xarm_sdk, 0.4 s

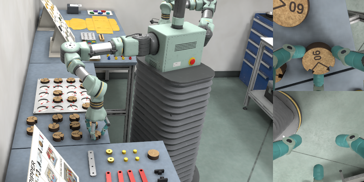R 432 -236 179, 0 0 -100, 27 -96 0, 59, tips 0 -38 147, 33 19 147, -33 19 146. L -172 569 21, 0 0 -100, -19 -98 0, 45, tips 0 30 146, 26 -15 146, -26 -15 146. Base. Camera -1297 1136 932, 73 -50 -47, -53 -84 8
right.set_servo_cartesian([431.6, -236.2, 179.3, 180.0, -0.1, 15.7])
right.set_gripper_position(354)
right.move_thumb(0.0, -37.5, 146.8)
right.move_index(32.6, 19.2, 146.5)
right.move_middle(-32.5, 18.7, 146.4)
left.set_servo_cartesian([-172.0, 569.2, 21.1, 179.9, 0.0, -11.2])
left.set_gripper_position(268)
left.move_thumb(0.0, 30.5, 146.1)
left.move_index(26.4, -15.3, 146.2)
left.move_middle(-26.4, -15.0, 146.2)
base.move(0.0, 0.0, 0.0)

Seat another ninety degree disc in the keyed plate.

right.set_servo_cartesian([431.4, -236.3, 179.3, 180.0, -0.1, 15.7])
right.set_gripper_position(355)
right.move_thumb(0.0, -37.5, 146.9)
right.move_index(31.9, 18.6, 146.5)
right.move_middle(-31.8, 18.5, 146.4)
left.set_servo_cartesian([-170.4, 569.0, 37.5, 179.9, 0.0, -11.2])
left.set_gripper_position(180)
left.move_thumb(0.0, 18.7, 141.9)
left.move_index(10.4, -6.2, 139.4)
left.move_middle(-10.4, -6.0, 139.4)
